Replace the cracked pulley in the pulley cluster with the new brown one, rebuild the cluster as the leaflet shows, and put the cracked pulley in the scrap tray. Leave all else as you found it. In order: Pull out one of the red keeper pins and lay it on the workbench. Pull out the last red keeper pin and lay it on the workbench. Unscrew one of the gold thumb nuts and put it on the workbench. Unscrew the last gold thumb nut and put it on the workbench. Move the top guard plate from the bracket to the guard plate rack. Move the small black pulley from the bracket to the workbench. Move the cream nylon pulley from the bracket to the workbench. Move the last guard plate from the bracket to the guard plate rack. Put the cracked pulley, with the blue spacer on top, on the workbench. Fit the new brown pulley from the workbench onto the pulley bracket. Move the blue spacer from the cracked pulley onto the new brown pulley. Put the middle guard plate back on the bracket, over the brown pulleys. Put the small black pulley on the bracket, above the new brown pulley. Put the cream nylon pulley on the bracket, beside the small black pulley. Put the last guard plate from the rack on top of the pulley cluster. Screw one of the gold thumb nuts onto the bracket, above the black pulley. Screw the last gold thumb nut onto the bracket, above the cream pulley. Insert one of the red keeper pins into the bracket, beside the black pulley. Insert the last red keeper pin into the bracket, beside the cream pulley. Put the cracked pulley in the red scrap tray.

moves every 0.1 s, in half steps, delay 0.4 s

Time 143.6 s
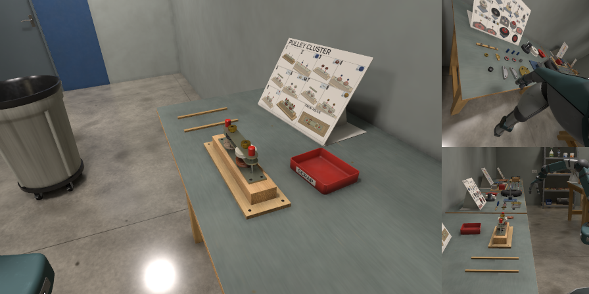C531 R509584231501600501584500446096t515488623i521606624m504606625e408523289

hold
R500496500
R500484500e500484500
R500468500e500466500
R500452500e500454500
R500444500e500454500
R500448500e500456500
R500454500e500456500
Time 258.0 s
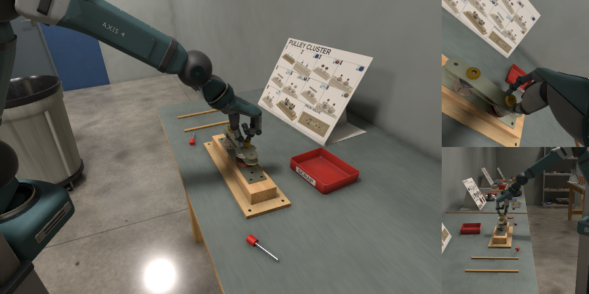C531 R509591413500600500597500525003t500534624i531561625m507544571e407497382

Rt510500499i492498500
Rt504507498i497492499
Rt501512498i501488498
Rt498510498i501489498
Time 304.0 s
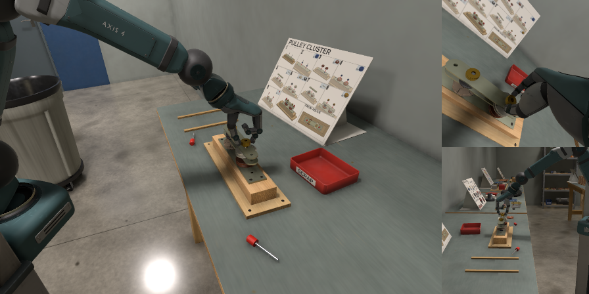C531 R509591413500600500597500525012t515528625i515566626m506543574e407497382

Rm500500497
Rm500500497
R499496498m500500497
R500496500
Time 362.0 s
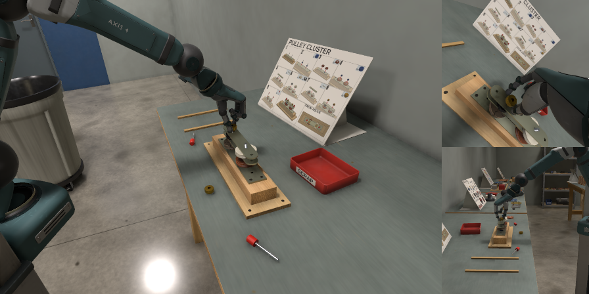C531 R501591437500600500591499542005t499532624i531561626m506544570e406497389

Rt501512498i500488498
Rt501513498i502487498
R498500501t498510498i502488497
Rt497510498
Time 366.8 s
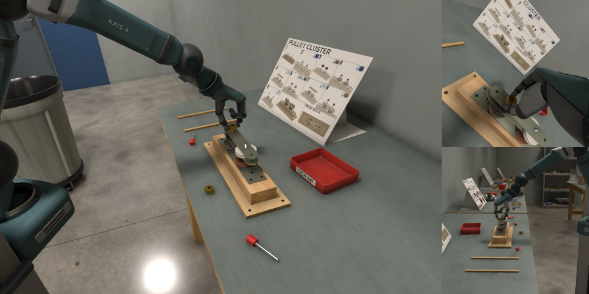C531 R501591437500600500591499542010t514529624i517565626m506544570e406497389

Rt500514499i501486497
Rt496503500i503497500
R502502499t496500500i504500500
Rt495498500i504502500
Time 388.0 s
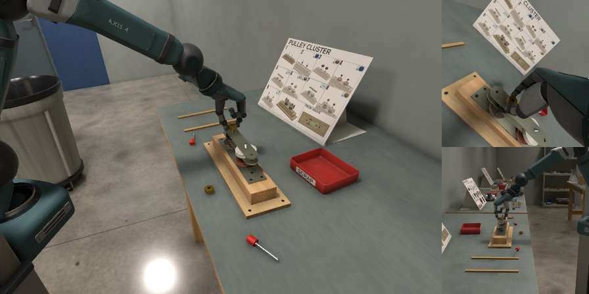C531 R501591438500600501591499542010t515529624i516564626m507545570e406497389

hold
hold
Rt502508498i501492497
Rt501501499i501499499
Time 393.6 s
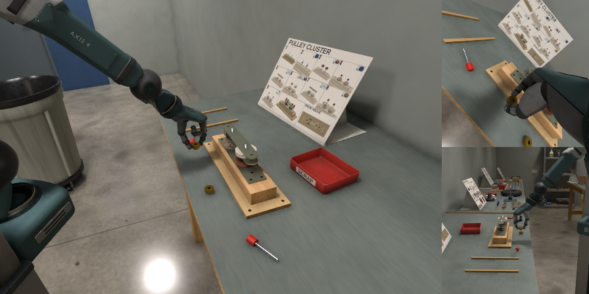C531 R473607434499600500587501549011t515529624i516564625m506545563e396493386

hold
hold
hold
hold
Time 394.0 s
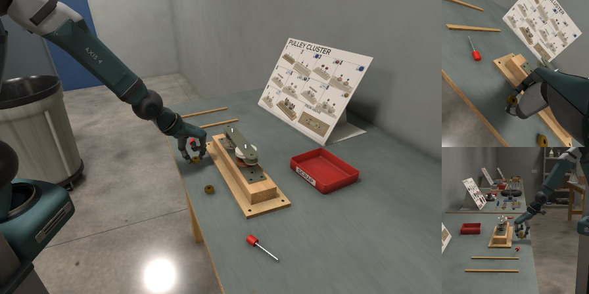C531 R472617434499600500587501549011t515529624i516564625m506545563e401495389

hold
R502502499
R502504499
R501506497
R501506497
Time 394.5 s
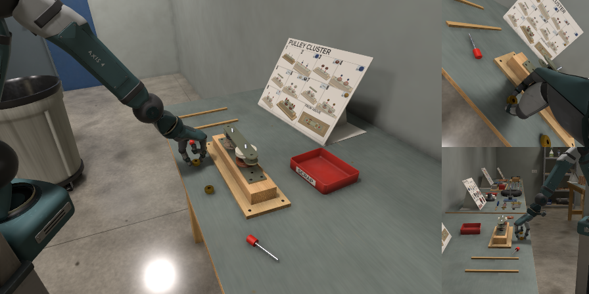C531 R472618434499600500587501549011t515529624i516564625m506545563e402496390

R501506497
hold
R500504500
R499504498
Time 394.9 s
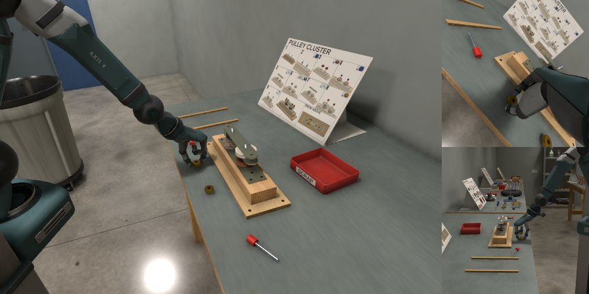C531 R472619434499600500587501549011t515529624i516564625m506545563e403496390

R499506498
hold
R500506500
R500500500500500500500t501509498i501491498
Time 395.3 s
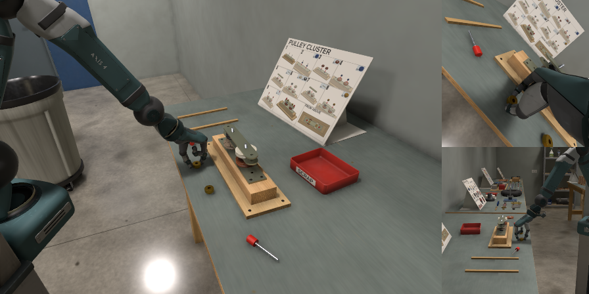C531 R472620434499600500587501549011t515529624i516564625m506545563e403496391

hold
hold
hold
hold
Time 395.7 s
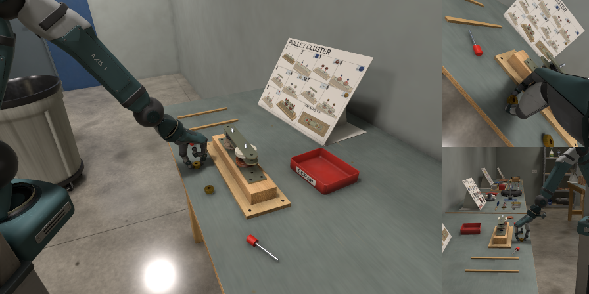C531 R472620433499600500587500549011t516529624i516564625m506545563e404496391

hold
Rt500505499i500495499
Rt500499500i500499500
Rt500498500i500502500
Rt500496500i500504500
Rt500492500i500509500m500500502
Rt500492500i500509500m500499507
Rt500495500i500505500m500498508
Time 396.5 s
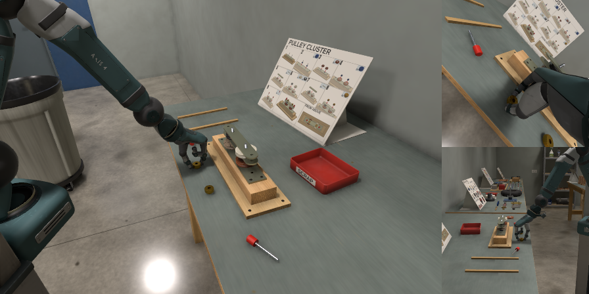C531 R472620433500600500587500549011t515528624i515565625m506545563e404496391

Rm500499507
Rm500500505
hold
Rm500500502
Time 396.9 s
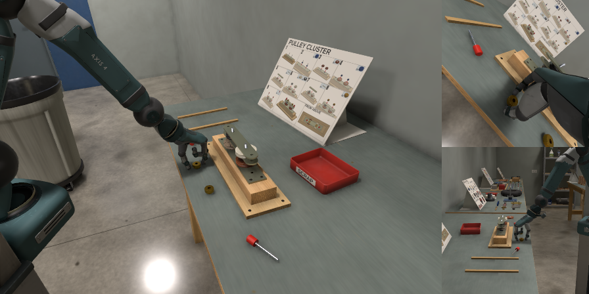C531 R472620433499600500587500549022t515521624i515573625m506544565e404497391

hold
hold
R502478499t500490500i500510500
R503458498
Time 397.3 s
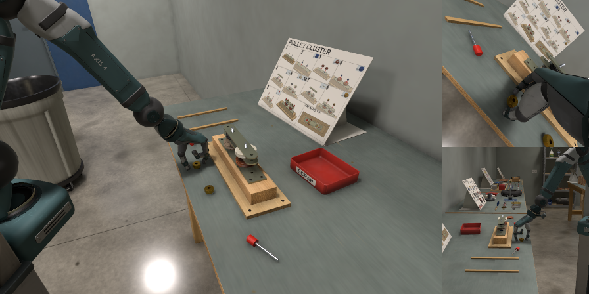C531 R472620433499600500587500549024t515519624i515574625m506543574e404496391

R503440498
R506436499
R514432497500502500500
R523432492500504500500
R532430487500506500500
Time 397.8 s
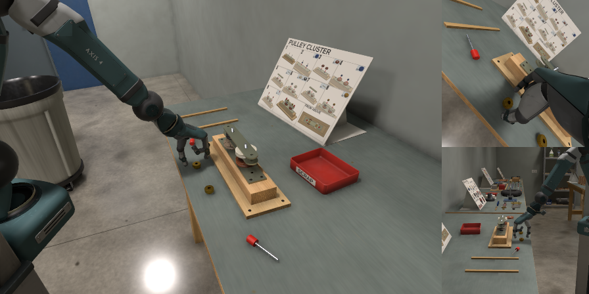C531 R473615433500600500587500548036t515512624i515583625m506543574e401495389

R538432486500506500500
R548434483500508500500
R556440481500508500500
R565452480500510500500
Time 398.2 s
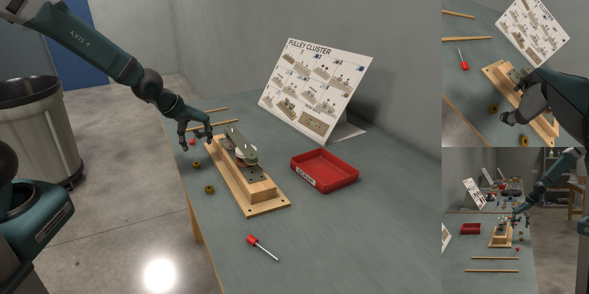C531 R476601432500600500588500547039t515510624i515584625m506543574e393492384

R570466482500510500500
R571484484500508500500
R567496486499506498500
R559500488499506498500
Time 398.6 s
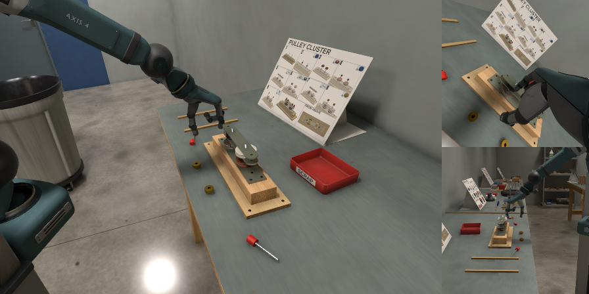C531 R486587429500600500591500541039t515510624i515584625m506543574e391491382

R549500489500506500500
R530500492
hold
hold
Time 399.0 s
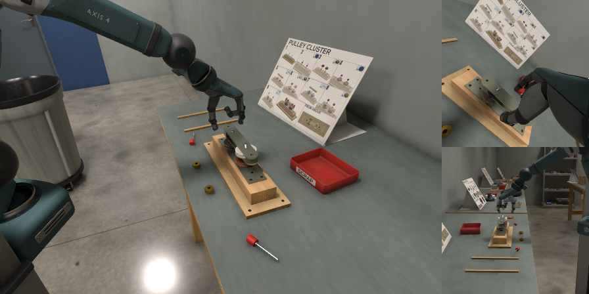C531 R500584426500600500593500536039t515510624i515584625m506543574e399494384

hold
hold
hold
Rt500497501i500504501m500500505
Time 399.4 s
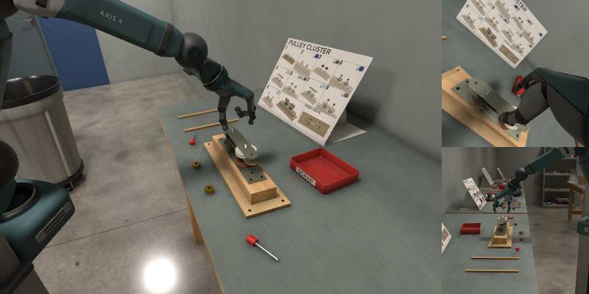C531 R505584425499600500594501534039t515510624i515584625m506543574e404496385

Rt500491501i502511501m499502521
Rt500484500i504516500m498522542
Rt500482498i506516498m498555544
Ri504511498m499554529
Rm500541509
Rm500519500
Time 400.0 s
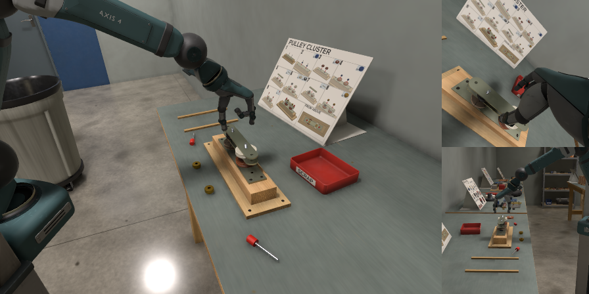C531 R505584425500600500594500534049t515504625i516592626m506543588e404495385

hold
hold
hold
hold
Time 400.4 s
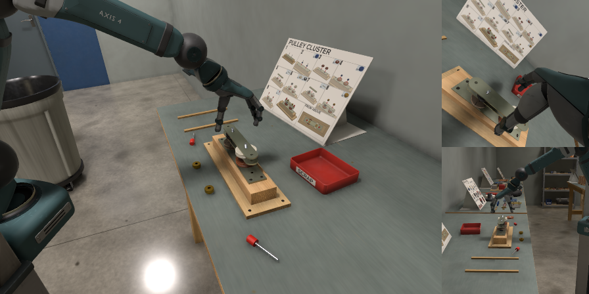C531 R505584425500600500594500534096t515489623i521606624m504601626e404495385

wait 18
R500508500502502499500t500508501i500493501m500495500
R500518500t500517501i500485501m500488500
R502526499502502499500t500516501i500486501m500488500
R501530497503504501500t500513500i500488500m500488500
R499532498t500511500i500488500m500488500
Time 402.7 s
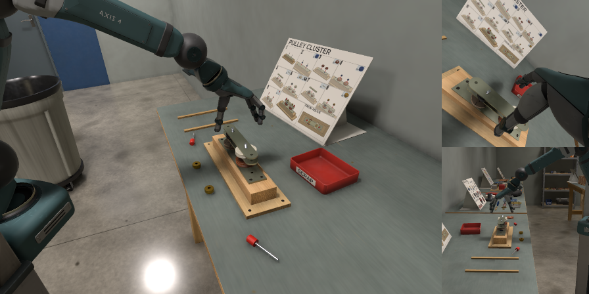C531 R505584425500600500594500534096t515488623i521606624m504606625e404496385

R497530499t500507500m500488500
R498528501t500505500i500495500m500495500
R501524502i500498500m500495500
R501514502t500503500i500498500m500499500
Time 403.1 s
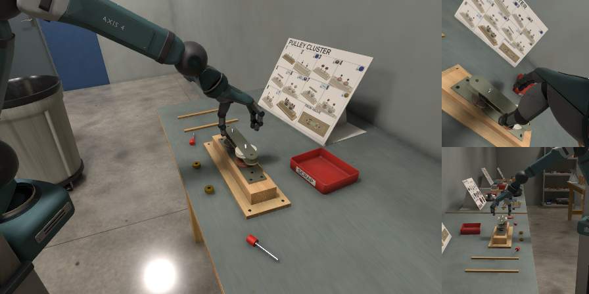C531 R506589425500600501595500532072t515505624i521590625m504593625e406496385

Rt500501500i500499500m500497500
Rt500504500i500497500m500499500
Rt500499500i501500500
Rt500504500i500495500m500495500
